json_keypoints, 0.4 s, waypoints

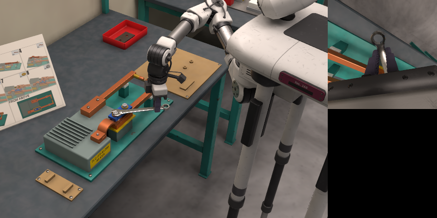R 488 204 987, 0 0 -100, -82 58 0, 16. Base. Camera -383 1175 2044, 51 -59 -63, -73 -68 5
{"arm": {"points": [488.3, 204.3, 1107.1, 502.6, 193.9, 987.0, 473.0, 214.7, 987.1]}, "base": [0.0, 0.0, 0.000]}

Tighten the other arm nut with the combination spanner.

{"arm": {"points": [470.8, 219.5, 1107.9, 481.0, 209.7, 987.7, 459.0, 231.2, 988.1]}, "base": [-0.1, 0.1, 0.000]}
